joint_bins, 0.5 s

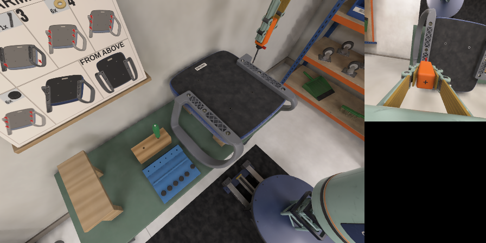R joints 105 33 108 2 36 -17, -153 -722 408, 1 -6 -100, 100 1 1, 41. Torso joints 155. Base. Camera 544 -409 841, -31 -39 -87, -78 63 -1

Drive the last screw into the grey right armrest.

125 141 109 126 133 136 30 128 128 128 128
